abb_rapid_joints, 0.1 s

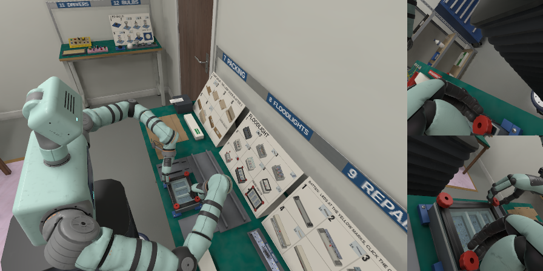R joints 60 34 -41 83 128 -109 -35, 475 -76 59, 0 -1 -100, -50 86 0, 30, tips 13 18 104, 18 61 105, 3 61 106. L joints 63 54 -62 113 119 -73 -28, 380 77 60, 0 0 -100, 36 93 0, 29, tips 13 -18 105, 18 -60 105, 3 -60 105. Torso joints 224. Base. Camera 268 -573 920, 30 68 -67, 93 -38 4
T_ROB_R: MoveAbsJ [59.5,33.8,-41.2,83.1,127.7,-109.1,-35.1], vmax, fine, tool0;
T_ROB_R: g_MoveTo 30.2;
T_ROB_R: Set_thumb [12.8,17.8,104.5];
T_ROB_R: Set_index [17.5,60.6,105.5];
T_ROB_R: Set_middle [3.1,60.7,105.6];
T_ROB_L: MoveAbsJ [63.1,54.0,-62.2,113.0,119.0,-73.1,-28.1], vmax, fine, tool0;
T_ROB_L: g_MoveTo 28.9;
T_ROB_L: Set_thumb [13.5,-18.3,104.6];
T_ROB_L: Set_index [18.4,-59.7,105.4];
T_ROB_L: Set_middle [2.8,-59.9,105.3];
Set_torso [224.4];
Set_base [0.0,0.0,0.0];

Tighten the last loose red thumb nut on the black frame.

T_ROB_R: MoveAbsJ [67.8,29.1,-48.0,71.0,142.9,-127.5,-49.8], vmax, fine, tool0;
T_ROB_R: g_MoveTo 19.3;
T_ROB_R: Set_thumb [12.7,23.3,104.5];
T_ROB_R: Set_index [17.5,55.0,105.5];
T_ROB_R: Set_middle [3.1,55.2,105.7];
T_ROB_L: MoveAbsJ [59.9,58.7,-62.4,122.7,96.5,-60.8,0.1], vmax, fine, tool0;
T_ROB_L: g_MoveTo 30.4;
T_ROB_L: Set_thumb [12.5,-17.3,104.6];
T_ROB_L: Set_index [17.4,-61.2,105.4];
T_ROB_L: Set_middle [2.8,-61.0,105.3];
Set_base [0.1,0.0,0.0];
